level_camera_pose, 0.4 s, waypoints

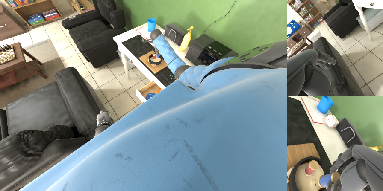R 123 554 666, 11 99 -5, 39 0 92, 21, tips 17 27 123, 25 63 124, 6 65 124, -14 43 57. L -199 592 117, 0 100 0, 60 0 -80, 96, tips 17 13 122, 29 -106 123, 6 -107 125, -18 -107 121. Camera 1453, 0 90 44, 100 0 0
R531638416511599495539500592021t500500500i500500500m500500500r500500500 L450648279500600500560500420096t500500500i500500500m500500500r500500500

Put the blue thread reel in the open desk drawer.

R532641379514599494540500592006t500511497i500496499m500493497
